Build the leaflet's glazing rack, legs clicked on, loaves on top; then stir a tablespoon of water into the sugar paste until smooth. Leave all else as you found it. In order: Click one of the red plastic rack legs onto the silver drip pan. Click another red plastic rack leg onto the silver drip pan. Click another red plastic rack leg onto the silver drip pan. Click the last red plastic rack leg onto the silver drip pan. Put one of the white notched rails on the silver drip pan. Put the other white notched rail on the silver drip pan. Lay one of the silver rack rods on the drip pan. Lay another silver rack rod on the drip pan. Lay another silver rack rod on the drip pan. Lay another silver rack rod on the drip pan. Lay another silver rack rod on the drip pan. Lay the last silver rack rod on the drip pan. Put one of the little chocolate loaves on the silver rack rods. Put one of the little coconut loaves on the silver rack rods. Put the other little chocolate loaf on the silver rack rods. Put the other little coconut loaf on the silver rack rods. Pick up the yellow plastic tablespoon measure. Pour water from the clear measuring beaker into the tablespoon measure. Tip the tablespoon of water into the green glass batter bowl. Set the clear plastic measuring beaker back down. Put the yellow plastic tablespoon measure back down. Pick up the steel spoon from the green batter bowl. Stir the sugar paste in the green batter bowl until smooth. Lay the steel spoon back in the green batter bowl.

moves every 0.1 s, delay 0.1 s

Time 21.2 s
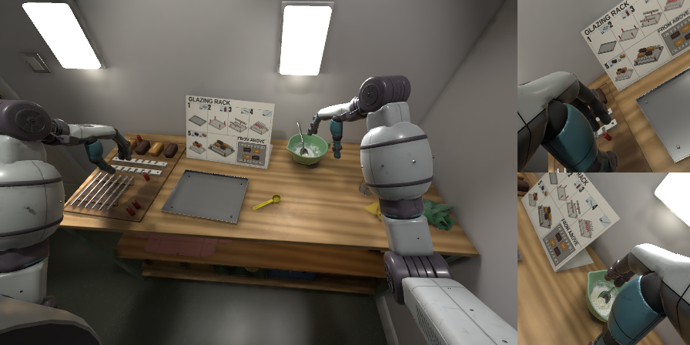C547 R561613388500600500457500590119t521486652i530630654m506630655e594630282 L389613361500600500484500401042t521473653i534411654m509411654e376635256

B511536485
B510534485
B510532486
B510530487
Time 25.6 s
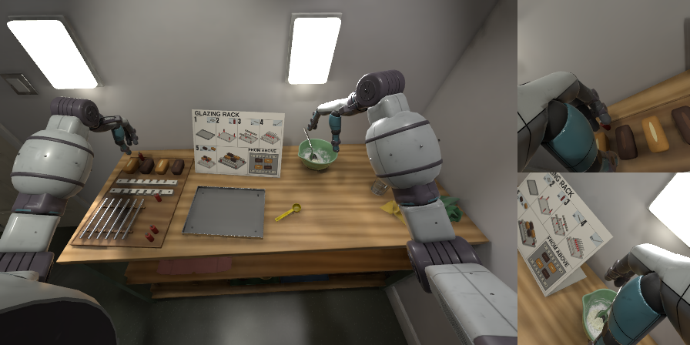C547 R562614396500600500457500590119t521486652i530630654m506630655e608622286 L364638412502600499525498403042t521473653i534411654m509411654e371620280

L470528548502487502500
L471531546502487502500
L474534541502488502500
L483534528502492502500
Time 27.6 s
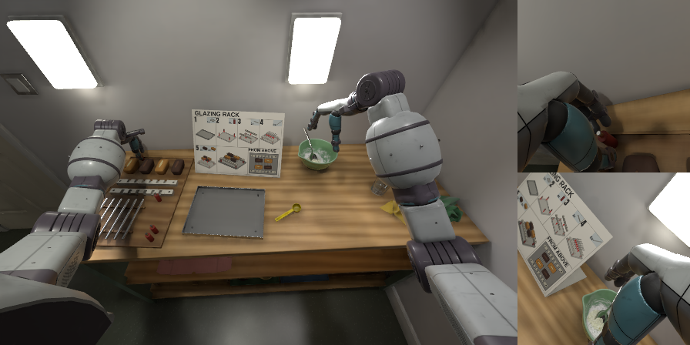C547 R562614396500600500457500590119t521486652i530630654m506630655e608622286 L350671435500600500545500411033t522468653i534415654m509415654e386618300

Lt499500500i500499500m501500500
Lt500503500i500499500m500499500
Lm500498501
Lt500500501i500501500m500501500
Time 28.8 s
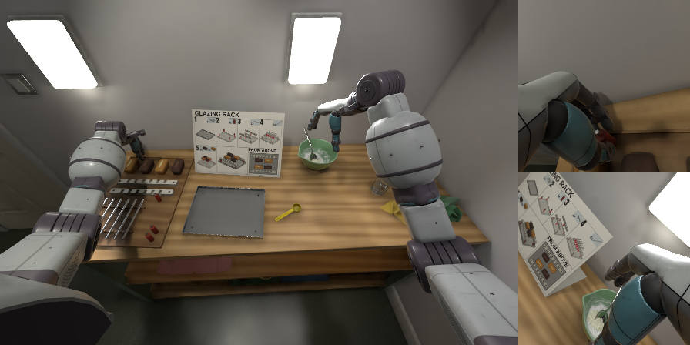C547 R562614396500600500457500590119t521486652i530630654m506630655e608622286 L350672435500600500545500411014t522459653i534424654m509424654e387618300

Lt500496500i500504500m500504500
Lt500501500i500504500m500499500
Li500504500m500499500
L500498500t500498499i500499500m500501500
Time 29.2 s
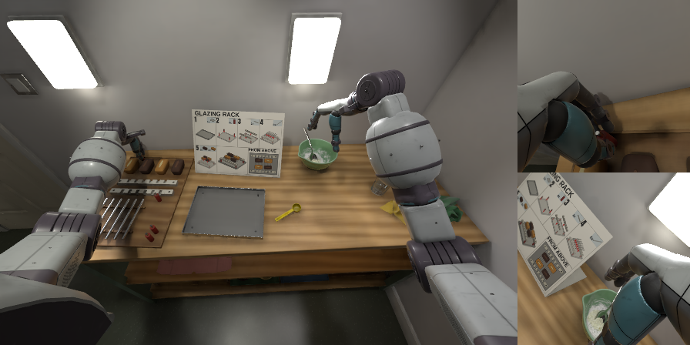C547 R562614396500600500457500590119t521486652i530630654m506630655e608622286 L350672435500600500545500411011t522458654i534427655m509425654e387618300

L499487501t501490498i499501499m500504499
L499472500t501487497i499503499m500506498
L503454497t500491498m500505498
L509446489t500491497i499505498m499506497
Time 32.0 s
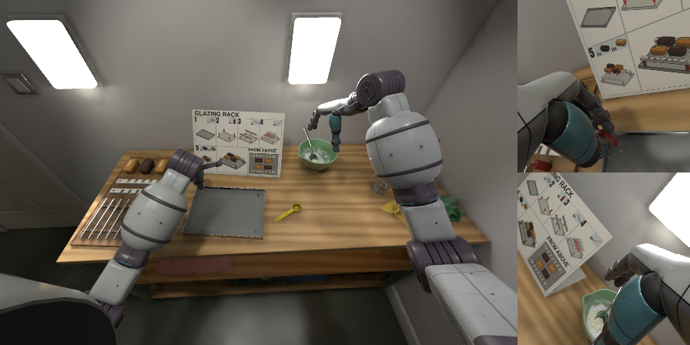C547 R562614396500600500457500590119t521486652i530630654m506630655e608622286 L439664382500600500545500410006t522454653i534428654m508427654e403650261

L504515497502500502500
L504517497
L502510499
L501505501
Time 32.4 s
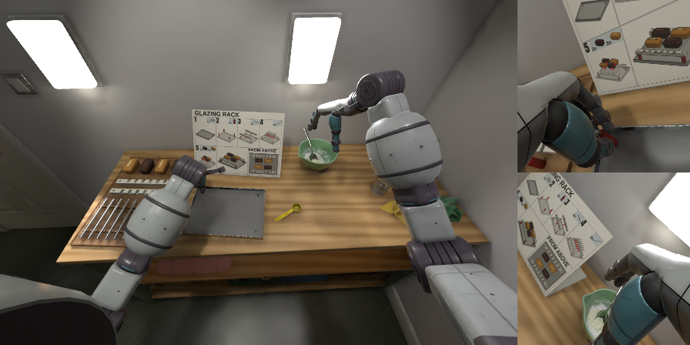C547 R562614396500600500457499590119t521486652i530630654m506630655e608622286 L440670381498600502544503410006t522454653i534428654m508427654e404652257

L500503502
L499502501
L498502499
L499501498
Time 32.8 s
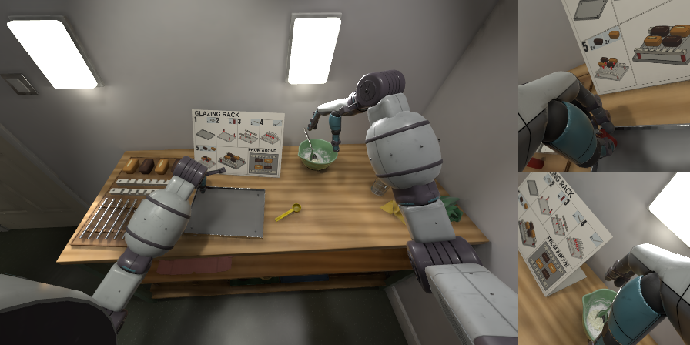C547 R562614396500600500457500590119t521486652i530630654m506630655e608622286 L440670381498600502545503410006t522454653i534429654m508427654e404652257

L500500498
L502500498
L502501499e498499500
L502501500
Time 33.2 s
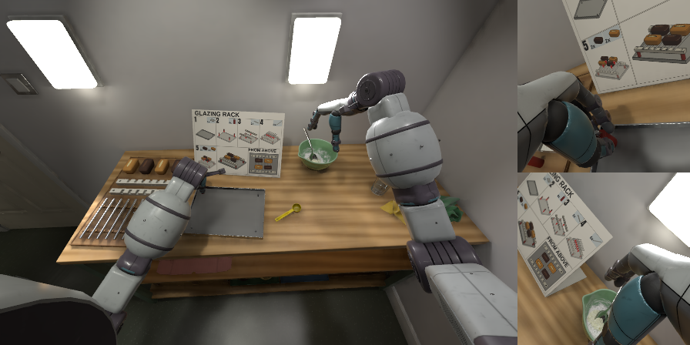C547 R562614396500600500457500590119t521486652i530630654m506630655e608622286 L440671380498600502545503411006t522454653i534428654m508427654e404652257

L501501502
L500501502
L499501501t500488496i498506498m500506498
L499502500
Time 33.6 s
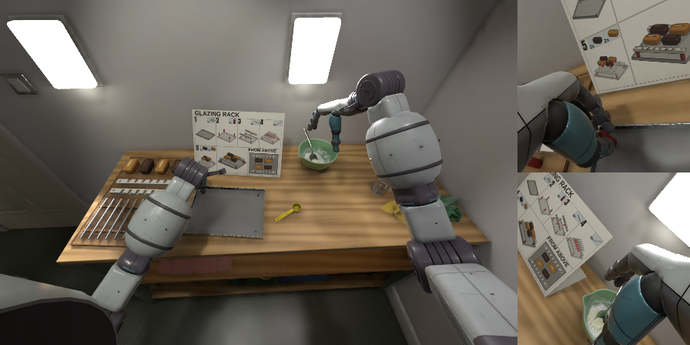C547 R562614396500600500457500590119t521486652i530630654m506630655e608622286 L440671381498600502545503411006t522455653i534428654m508427654e403652257

L499504499
L500507499m500507497
L501508499
Lt500486496i499507498m500508497
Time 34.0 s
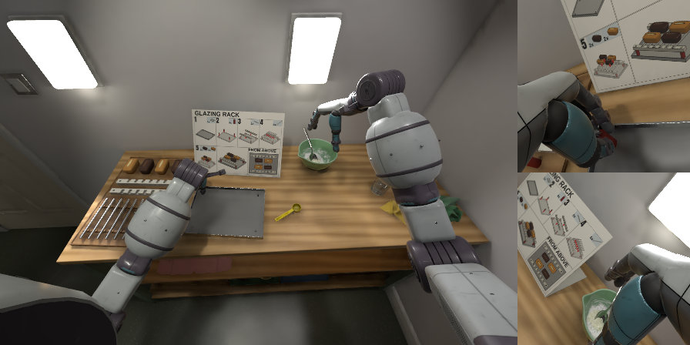C547 R562614397500600500457499590119t521486652i530630654m506630655e608622286 L440672381498600503545503411007t522455653i533428654m508427654e403652257

Lt500485495i499508497
hold
hold
L501502499
L501498499
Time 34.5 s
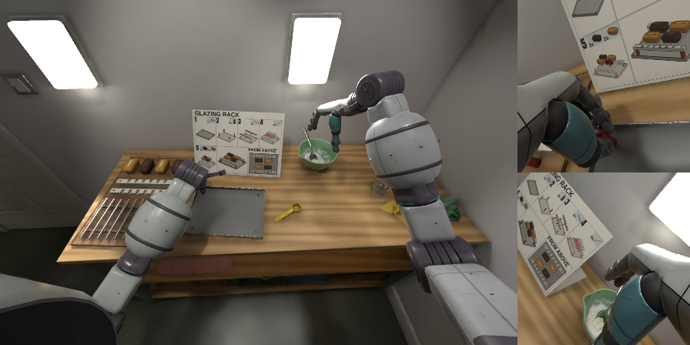C547 R562614397500600500457500590119t521486652i530630654m506630655e608622286 L440672381498600503545503411006t522454653i534429654m508427654e403652257

R500499501
L501498499
hold
hold
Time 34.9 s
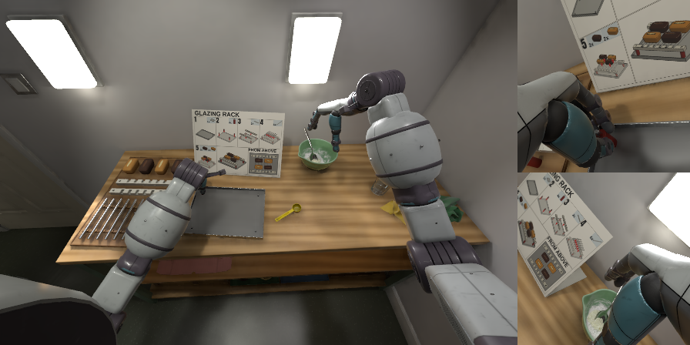C547 R562614396500600500457500590119t521486652i530630654m506630655e608622286 L440672380498600502545503411006t522454653i534428654m509426654e403652256

L500499500t500489497i498506498m500507497
L500500500t500496499i499502499m500502499
Lt500500499i500499500m500499500
Lt500500499
Lt500501500i500499500m500499500
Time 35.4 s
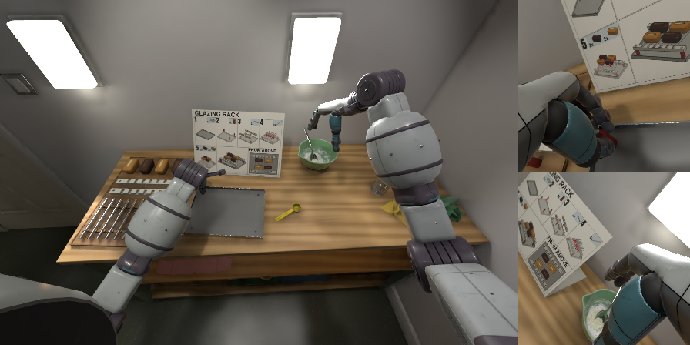C547 R562614397500600500457499590119t521486652i530630654m506630655e608622286 L440672381498600502545503411009t522456653i534427654m509425654e403652257

Lm500499500
Lt500503500i500497500m500497500
Lt500508500i500492500m500492500
Lt500511500i500488500m500488500
L500498500t500513500i500488500m500489500
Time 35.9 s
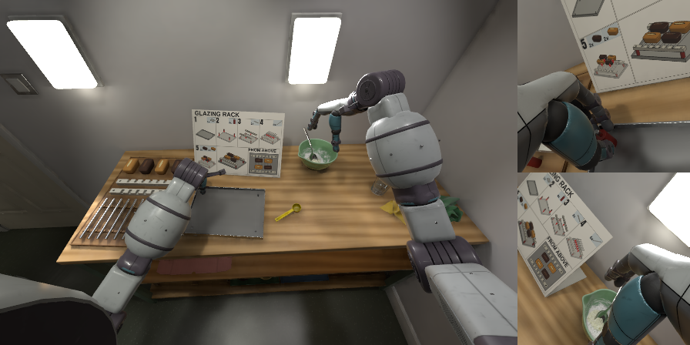C547 R562614397500600500457500590119t521486652i530630654m506630655e608622286 L440672381498600502545503411020t522461653i534421654m508420654e403652257

L500486501t500510500i500492500
L499471501
L491456497500503500500e486490512
L479451492499508500500e472484507
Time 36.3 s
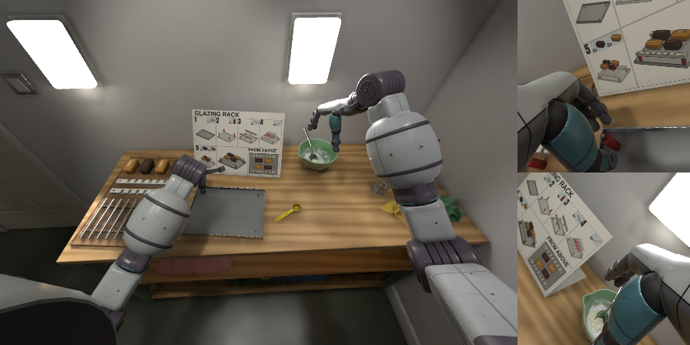C547 R562614396500600500457500590119t521486652i530630654m506630655e608622286 L440666381498600502545503411041t521472653i534411654m509411654e403651259

L459465490499514500500e455479491
L442485490498518499500
L431497488498520499500
L429497487499521498500
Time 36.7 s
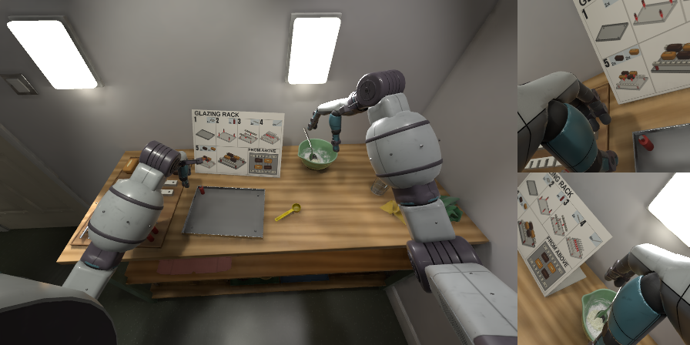C547 R562614397499600500457500590119t521486652i530630654m506630655e608622286 L425652377498600501528502404042t521473653i534411654m509411654e387643256

L434503488499521498500
L442510490499519499500
L462520493500512499500
L481525497500505499500
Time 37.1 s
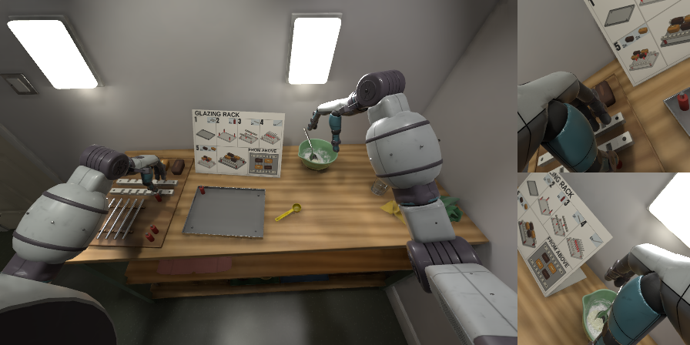C547 R562614397499600500457499590119t521486652i530630654m506630655e608622286 L397654372499600500496500400042t521473653i534411654m508411654e365629239

L495521499
L499511500
L500504500
hold
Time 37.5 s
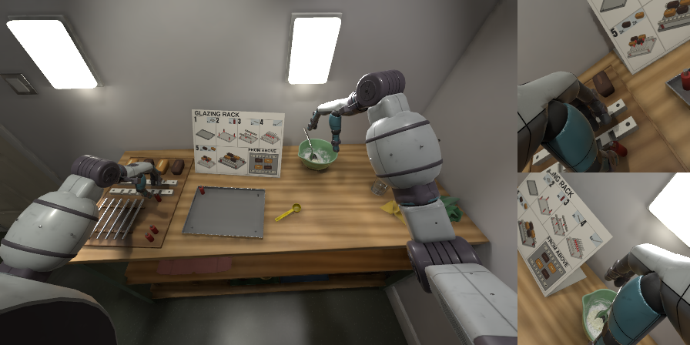C547 R562614396500600500457499590119t521486652i530630654m506630655e608622286 L394661371500600500494500400042t521473653i534411654m508411654e365629237

hold
hold
L501506498t500499500m501502500
L501512497t500496500i500504500m501504500
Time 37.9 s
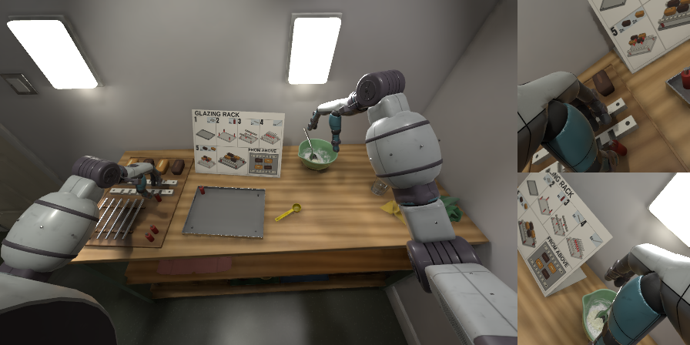C547 R562614397500600500457500590119t521486652i530630654m506630655e608622286 L394662371500600500495500400042t521473653i534411654m509411654e366630236

L500516497
L498515498
L498515499t500498500i499500500m500502500
L499514500t500501500m500501500
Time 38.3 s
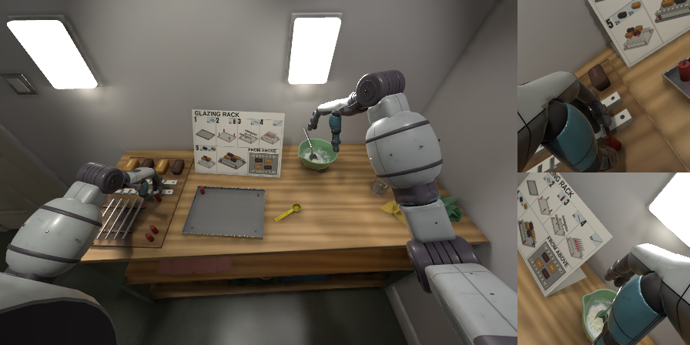C547 R562614397500600500457500590119t521486652i530630654m506630655e608622286 L394669370500600500495500400034t522469653i534415654m509415654e367631234

L500511501t500499500i499500500m500501500
L500507500t500493499i500504500m499504499
L500503500t500500501i501501500m500499500
Lt500496500i500501500m500502500
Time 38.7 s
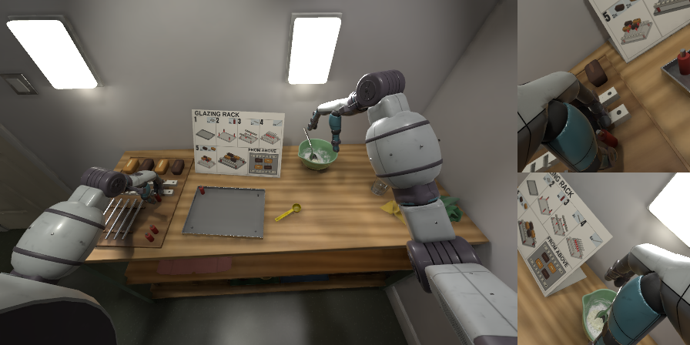C547 R562614397500600500457500590119t521486652i530630654m506630655e608622286 L394672370500600500495500400029t522466652i533416654m509417654e368632234

Lt500504501i500499501m500498501
L500500500
Lt499500500m500501500
Lt500495500i500504500m500505500
Li500507500
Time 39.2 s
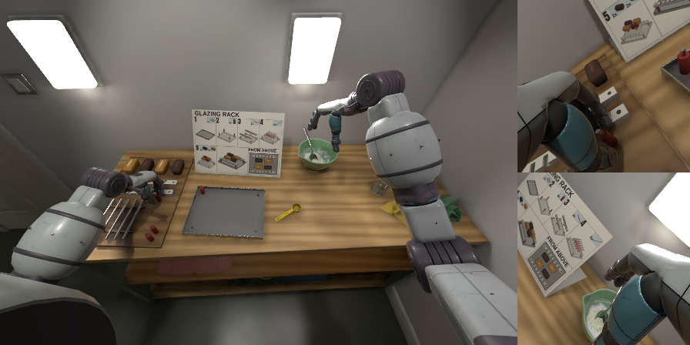C547 R562614397500600500457500590119t521486652i530630654m506630655e608622286 L394672370500600500495500400029t521466653i533416655m509418655e368632234

Lt500495500m500505500
Lt500496500i500507500m500505500
Lt500496500i500507500m500505500
Lt500496500i500507499m500505500
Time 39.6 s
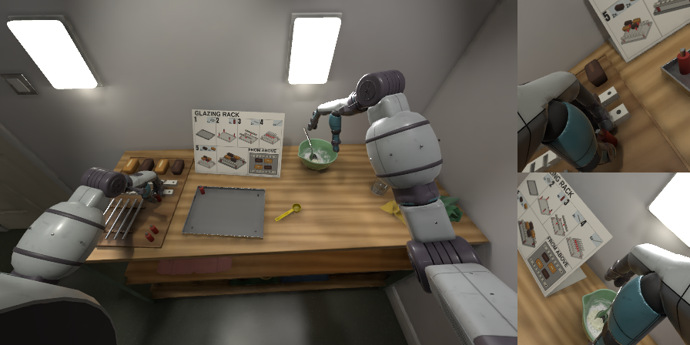C547 R562614397500600500457500590119t521486652i530630654m506630655e608622286 L394672370500600500495500400017t522461653i533424655m509424655e368632234

Lt500496500i500507499m500506500
Lt500495500i500507500m500506500
Lt500499500i500501500m500501500
Lt500492497i499503498m500502498
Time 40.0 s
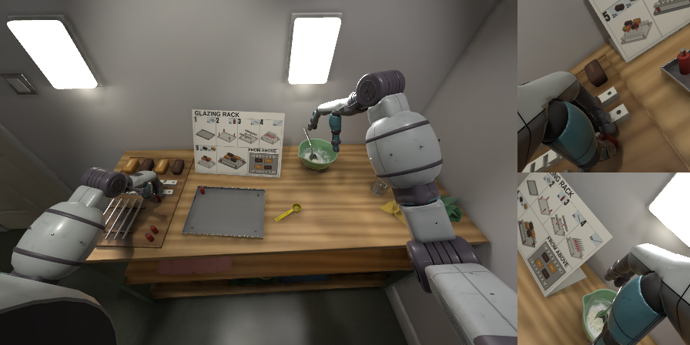C547 R562614397500600500457500590119t521486652i530630654m506630655e608622286 L394672371500600500495500400010t521459654i534430656m509429656e368632234

Lt501486495i499505497m499505496
Lt502481494i498508497m499508496
Lt502483495
L500498500i498509497
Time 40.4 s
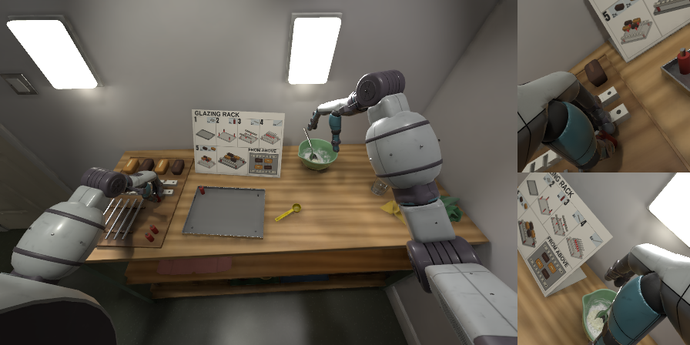C547 R562614397500600500457500590119t521486652i530630654m506630655e608622286 L394672370500600500495500400007t521456653i534429655m509428654e368632234

L501486499m500509496
L502472499500501500500
L506457496500504501500
L512451491500507500500
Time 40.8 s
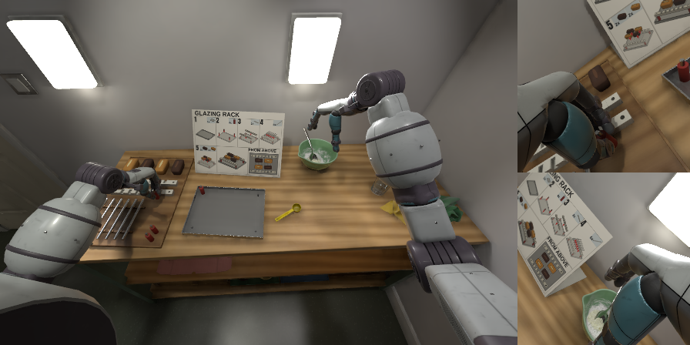C547 R562614397500600500457499590119t521486652i530630654m506630655e608622286 L394664370500600500494500400007t521456653i534430655m509429654e366631234

L527461481500514500500
L540478472499522500500e488488493
L548493465499526500500e491491489
L550499462499526499500
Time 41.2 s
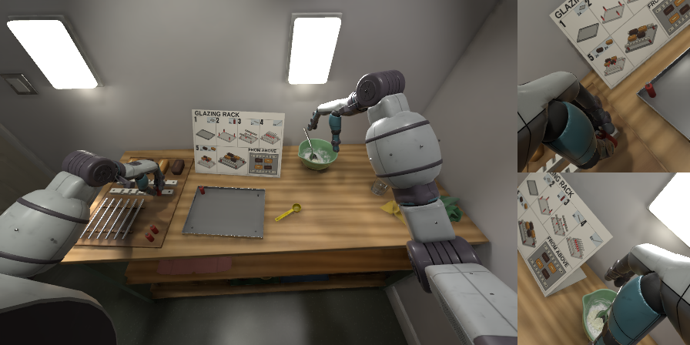C547 R562614396500600500457500590119t521486652i530630654m506630655e608622286 L409650360499600501466500406007t521456653i534430655m509429654e359624233

L551500462499526499500
L549500464499527499500
L547511466499525499500
L542523469499522499500
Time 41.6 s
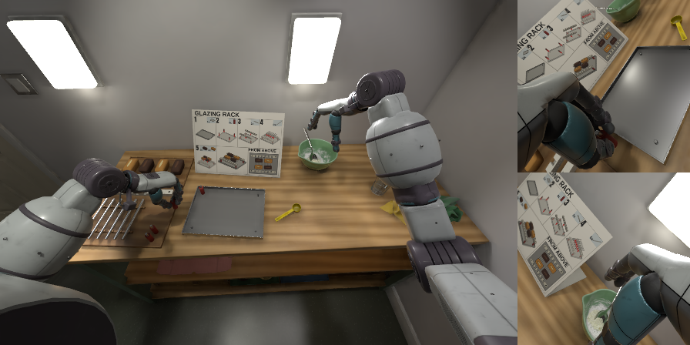C547 R562614397500600500457500590119t521486652i530630654m506630655e608622286 L429652345499600501434500424007t521456653i534430655m509429654e356620230

L528530479499514499500e506507494
L512530491
L503522497499502498500
L500513499
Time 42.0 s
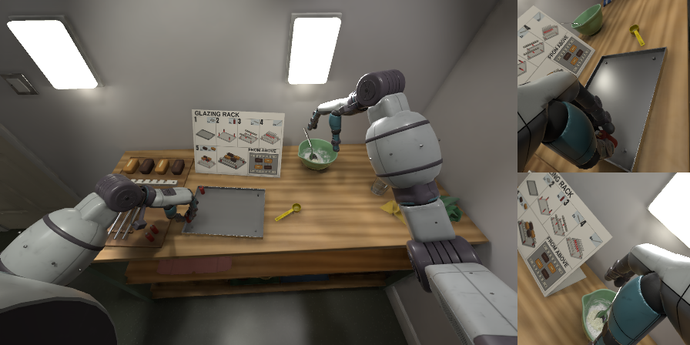C547 R562614397500600500457499590119t521486652i530630654m506630655e608622286 L437662340499600500426500433007t521456653i534430655m509429654e358622229

L500504500
hold
hold
L500509498500500499500
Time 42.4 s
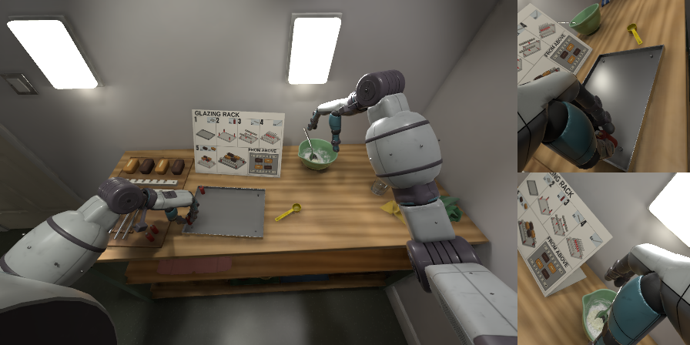C547 R562614397500600500457500590119t521486652i530630654m506630655e608622286 L437664339500600500425500434007t521456653i534430655m509429654e359623228

L499517497499500498500
L499517497
L500510500500500499500
L500506501
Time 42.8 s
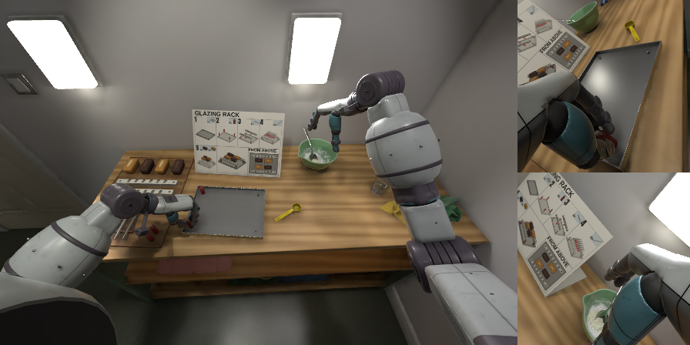C547 R562614397500600500457500590119t521486652i530630654m506630655e608622286 L437669338502600499425501434007t521456653i534430655m509429654e360624226

L500504501
L499502500
L499502499
L500503498
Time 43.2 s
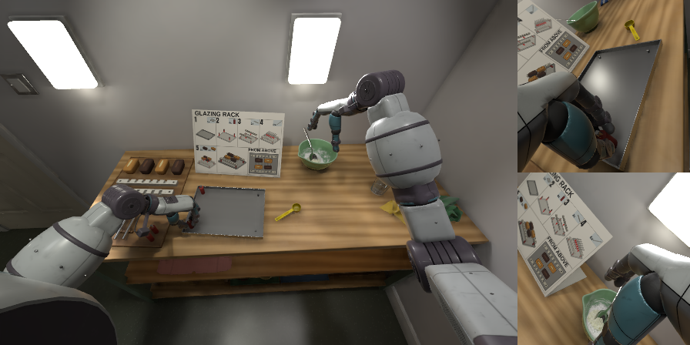C547 R562614397500600500457500590119t521486652i530630654m506630655e608622286 L437670339503600499425502434007t521456653i534430655m509429654e360624226

L501503498
L501503498
L501503499
L501504500
